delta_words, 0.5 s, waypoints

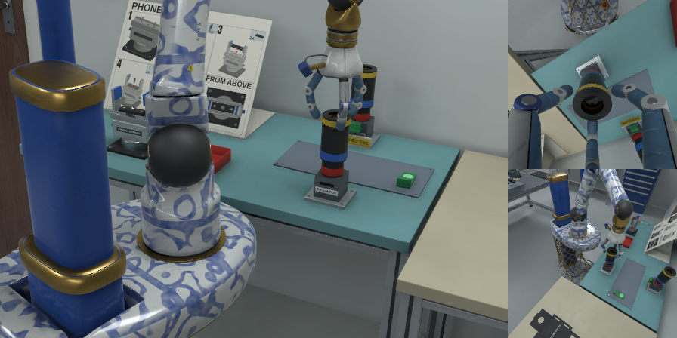R 179 581 1392, 0 100 0, -10 0 100, 66, tips 0 -41 147, 36 20 147, -35 20 146. Base. Camera 1619, 1 45 89, 100 -2 0

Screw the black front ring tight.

R right 0 ccw 49 tipleft 1 close 11t500506500i494496500m505497500 B500500500
